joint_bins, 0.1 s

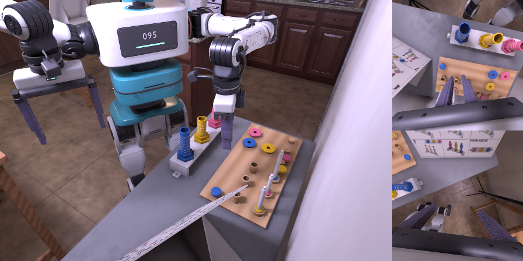R joints -27 127 40 111 -57 85 -139, 393 -299 247, 0 0 -100, 0 -100 0, 128. L joints 99 16 -90 75 92 -96 -71, 534 76 169, 6 7 -100, -77 64 0, 24. Torso joints 379. Base. Camera 960 -245 626, -69 36 -62, 46 89 0

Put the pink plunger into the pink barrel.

128 128 128 128 128 128 128 255 126 126 126 114 123 130 115 48 128 128 128 128
